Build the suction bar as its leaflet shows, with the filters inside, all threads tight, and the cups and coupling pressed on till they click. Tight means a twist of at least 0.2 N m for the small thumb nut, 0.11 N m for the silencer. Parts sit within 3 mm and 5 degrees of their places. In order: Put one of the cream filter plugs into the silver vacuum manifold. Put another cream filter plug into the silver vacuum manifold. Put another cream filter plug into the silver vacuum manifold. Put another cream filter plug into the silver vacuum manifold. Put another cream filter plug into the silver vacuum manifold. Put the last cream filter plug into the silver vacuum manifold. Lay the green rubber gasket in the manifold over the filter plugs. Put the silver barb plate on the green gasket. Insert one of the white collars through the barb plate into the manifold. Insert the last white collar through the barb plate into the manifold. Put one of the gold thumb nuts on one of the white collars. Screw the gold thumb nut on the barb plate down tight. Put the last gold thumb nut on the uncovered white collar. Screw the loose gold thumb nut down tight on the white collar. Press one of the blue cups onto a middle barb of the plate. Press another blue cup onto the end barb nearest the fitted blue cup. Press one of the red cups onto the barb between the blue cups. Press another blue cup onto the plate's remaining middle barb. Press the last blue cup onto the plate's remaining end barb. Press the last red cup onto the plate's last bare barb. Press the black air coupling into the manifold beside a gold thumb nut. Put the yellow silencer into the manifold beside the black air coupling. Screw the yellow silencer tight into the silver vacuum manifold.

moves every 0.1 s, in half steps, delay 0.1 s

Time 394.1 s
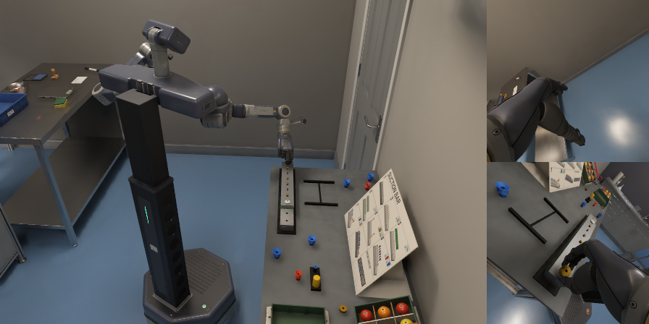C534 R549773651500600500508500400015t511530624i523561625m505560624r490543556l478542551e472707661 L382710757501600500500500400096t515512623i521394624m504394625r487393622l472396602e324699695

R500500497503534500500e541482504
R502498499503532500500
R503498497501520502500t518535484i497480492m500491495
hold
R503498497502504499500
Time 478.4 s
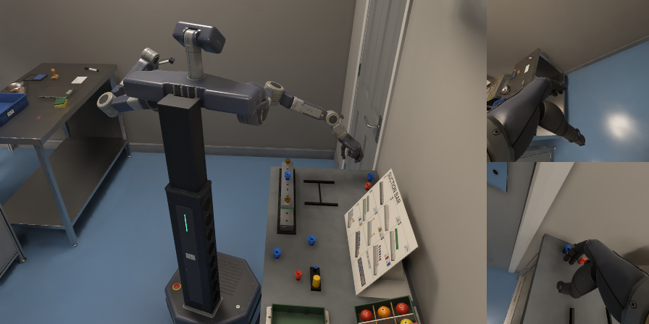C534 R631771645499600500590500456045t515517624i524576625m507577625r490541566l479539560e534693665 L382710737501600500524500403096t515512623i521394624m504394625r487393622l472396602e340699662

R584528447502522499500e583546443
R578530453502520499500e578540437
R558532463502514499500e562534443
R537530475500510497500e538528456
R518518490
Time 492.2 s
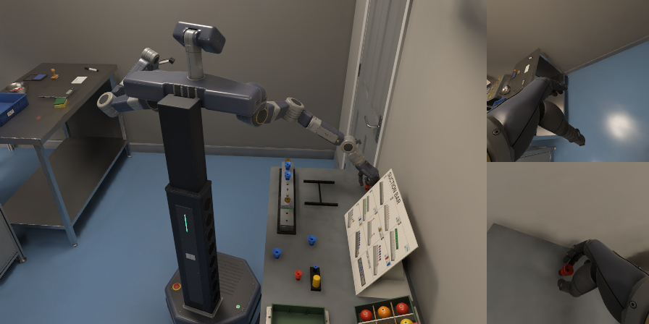C534 R641787616500600500590500457036t515522624i524572625m506572625r490540566l478539559e550704651 L382710737500600500524500403096t515512623i521394624m504394625r487393622l472396602e340699663

Rt500505500i500495500m500495500
Rt500504500i500495500m500495500
Rt500504500i500495500m500495500
Rt500504500i500495500m500495500
Rt500504500i500495500m500494500
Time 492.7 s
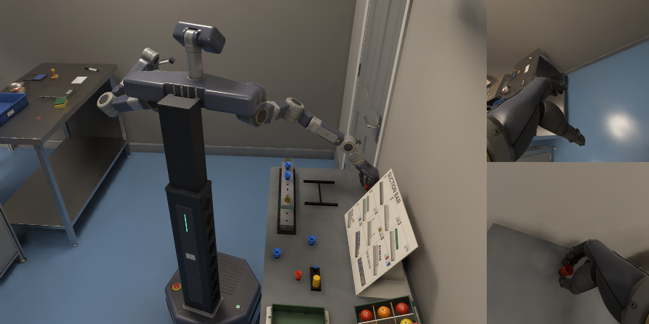C534 R641787616500600500590500457020t515529624i524563625m506564626r490540566l478539559e550704651 L382710737500600500524500403096t515512623i521394624m504394625r487393622l472396602e340699663

Rt500499500i500495500m500499500
Rt500501500i500499500m500499499
Rt500506498i500499499m500497498r500500499
Rt501512497i499497499m500495498r500500497l501500497
Rt501509498i499497499
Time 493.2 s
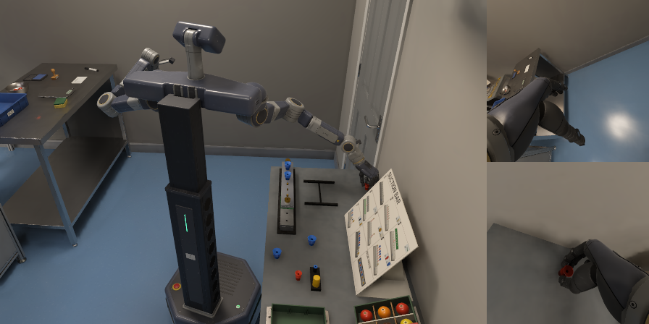C534 R641787616500600500590500457016t515530624i524561625m506562625r490540566l478539559e550704651 L382710737500600500524500403096t515512623i521394624m504394625r487393622l472396602e340699663

R499490498r500500497
R499474498i499496498r500500497l501500497
R500454497t500507498r500500497e501468513
R499436496i500497499r500500497e499458517
R499422498r500500497l500501498e497454518
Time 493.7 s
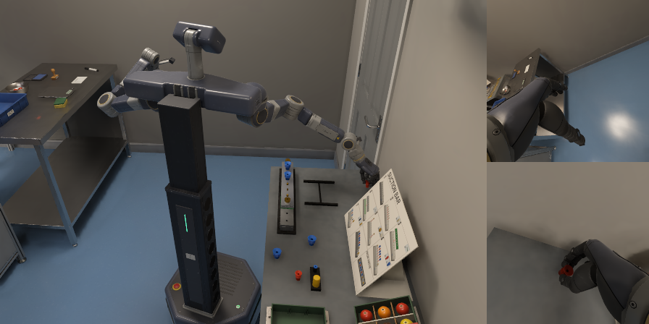C534 R641779616500600500590500457014t516531624i523560625m506561625r490540561l479539555e550697653 L382710737500600500524500403096t515512623i521394624m504394625r487393622l472396602e340699663

R499416498e495452518
R499424498e496454514
R499440498498500501500r499501498l500501499
R500462497
hold
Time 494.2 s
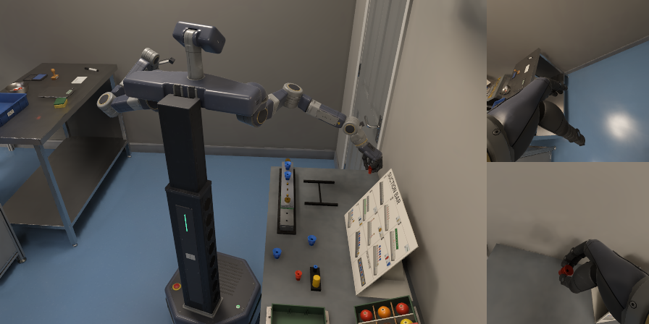C534 R641760616500600500590500457014t516532624i524560625m506561625r490541558l479541552e549687657 L382710737500600500524500403096t515512623i521394624m504394625r487393622l472396602e340699663

R500498497t499507498i499496499m500496498r500501499l500501499
hold
hold
Ri500497499r500501499 B498501500
B491504500
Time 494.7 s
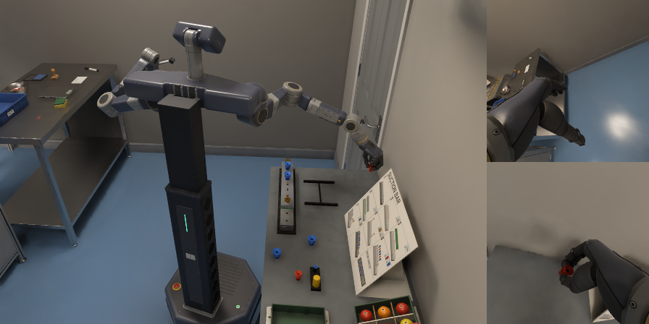C534 R641760616500600500590500457013t515532624i523559625m506561625r490542557l478542551e549687657 L382710737500600500524500403096t515512623i521394624m504394625r487393622l472396602e340699662

B480507500
B470511501
B461515501
B453518501
Rm500495499r500501500 B447520501
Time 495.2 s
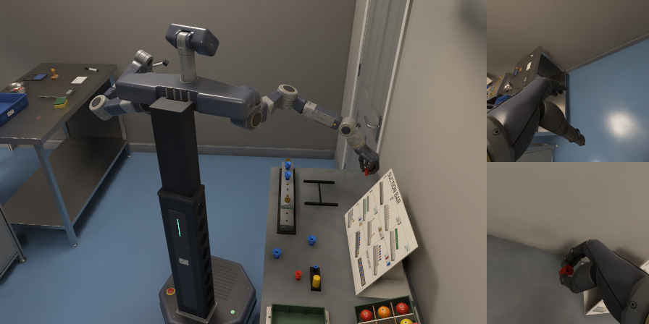C534 R631760604500600500590500457013t515532624i524559625m506561625r490542556l478542551e536687643 L371710724500600500524500403096t515512623i521394624m504394625r487393622l472396602e327699647

B443522501
Rt500507498m500495498 B440523501
Rt500508498 B439524501
R499498498 B440523502
Rm500495498 B443522502
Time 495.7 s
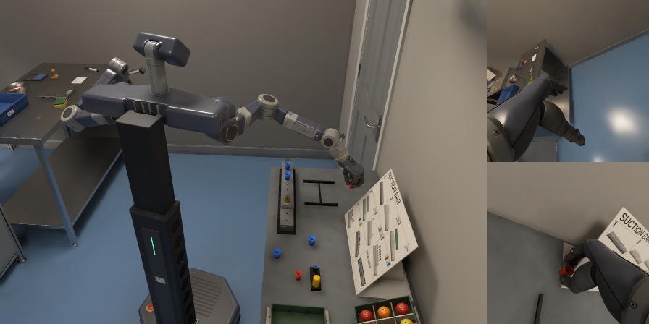C534 R607760579500600500591500458012t515532624i524559625m506560625r490543556l478542551e512687617 L347710698500600500524500403096t515512623i521394624m504394625r487393622l472396602e303699621

Ri499497499 B447520501
B453518500
B460515501
B469512501
B478508501
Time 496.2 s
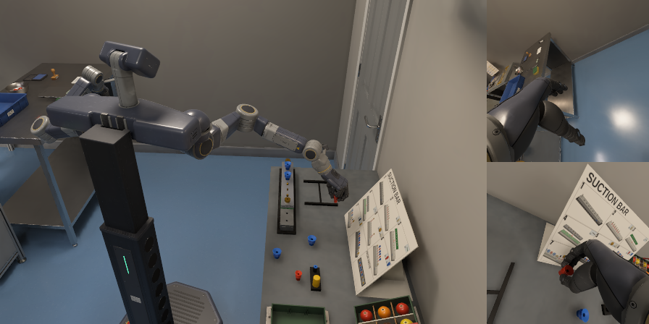C534 R588759559500600500591500458012t515532624i524559625m506560625r490543556l478542551e495687598 L327710677501600500525500403096t515512623i521394624m504394625r487393622l472396602e286699602

B489505500
hold
hold
hold
hold
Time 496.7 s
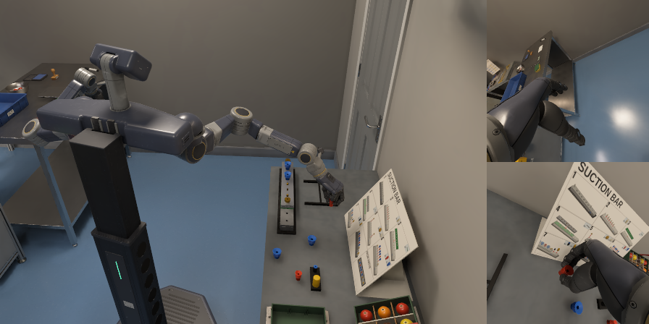C534 R585760557500600499591500458012t515533624i524559625m506560625r490543556l478542551e493687596 L325710674500600500525500403096t515512623i521394624m504394625r487393622l472396602e284699599

hold
hold
hold
hold
hold
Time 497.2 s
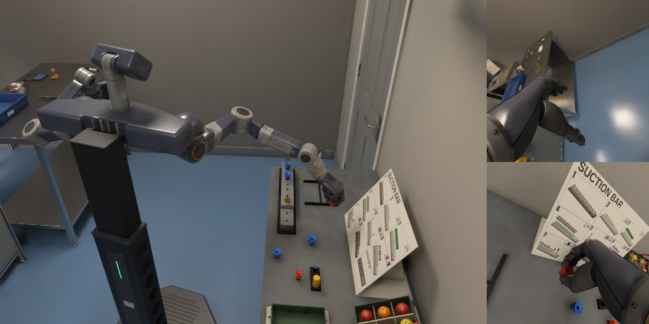C534 R585759556500600500591500458012t515533624i524559625m506560625r490543556l478542551e493687596 L324710673500600500525500403096t515512623i521394624m504394625r487393622l472396602e284699599

hold
R489496515500496500500
R478492535500492500500
R466490559500488500500
R458490574500486500500e444488533
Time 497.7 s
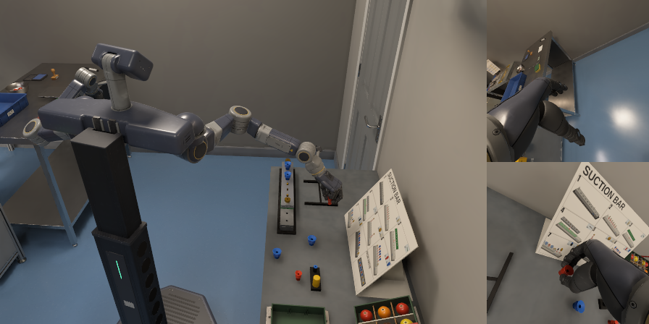C534 R582759562500600500592500462012t515533624i524559625m506560625r490543556l478542551e487686600 L325710673500600500525500403096t515512623i521394624m504394625r487393622l472396602e284699599

R456492584500484500500e438486533
R455492585501484502500e442492527
R453494586501484502500e439494524
R453496586500484500500e436496521
R453498586500482500500
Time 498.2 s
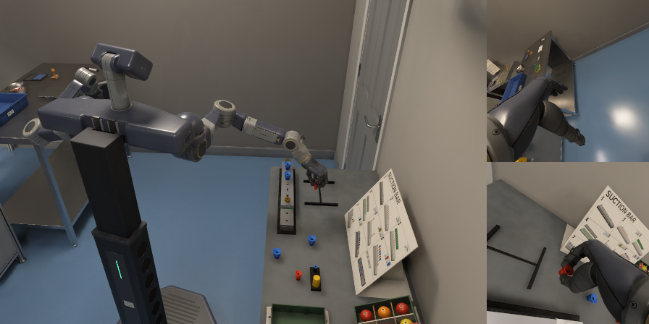C534 R570757586500600500597500476012t515533624i524559625m506560625r490543556l478542551e470684607 L324710674500600500525500403096t515512623i521394624m504394625r487393622l472396602e284699599

R455498585501482502500
R455500585501482502500
R455500588500482500500t501508498m499494498e446502508
R455502588500484500500e451500505
R455506585501484502500
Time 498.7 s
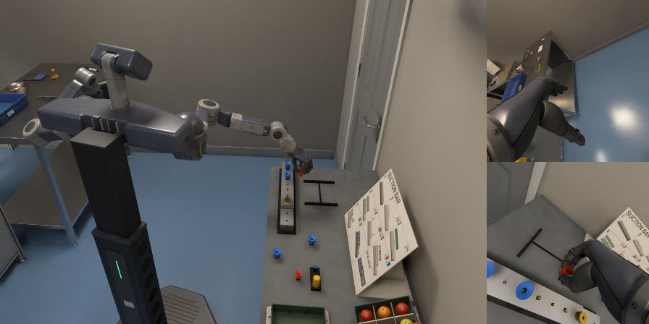C534 R557757611500600500600500493012t515533624i524559625m506560625r490543556l478542551e455684610 L324710674500600500525500403096t515512623i521394624m504394625r487393622l472396602e284699599

R458518577501484502500
R465528566503486500500
R477534547503490500500
R487534528501494502500
R495522510
